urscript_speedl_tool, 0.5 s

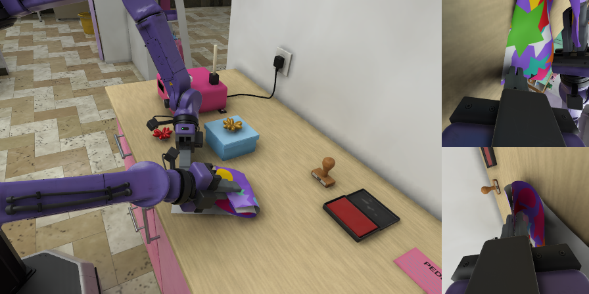R 57 462 453, 79 44 42, -39 90 -20, 6. L -59 499 533, 6 57 -82, 5 -82 -56, 3. Camera 517, 4 60 80, 100 -7 0

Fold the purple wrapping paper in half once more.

speedl(in_tool([-0.054, -0.012, -0.063, 0.12, 0.45, 0.19]), a=5) # right
rq_move(252) # right
speedl(in_tool([0.000, -0.001, 0.001, 0.01, 0.00, 0.01]), a=5) # left
rq_move(237) # left
